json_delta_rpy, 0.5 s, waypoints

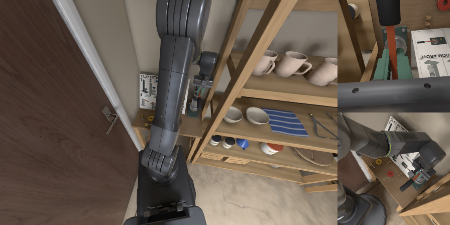R 437 -290 295, 0 0 -100, 31 95 0, 9. Camera -93 -12 794, 62 -9 -78, -14 -99 0

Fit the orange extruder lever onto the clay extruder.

{"arm": {"position": {"x": 4.0, "y": -1.7, "z": 0.7}, "grip": 0.00}}
